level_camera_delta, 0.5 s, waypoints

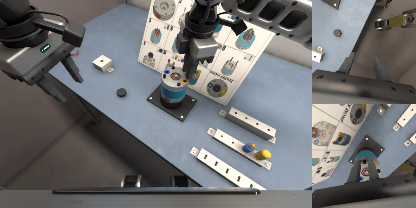R 95 293 304, 0 100 1, 22 1 -97, 19. L -199 245 204, 0 100 0, -36 0 -93, 50. Base. Head 0 57. Camera 440, 0 84 54, 100 0 0

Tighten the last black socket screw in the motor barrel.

R496483499499476500500 L500500500 B500500500 E500500
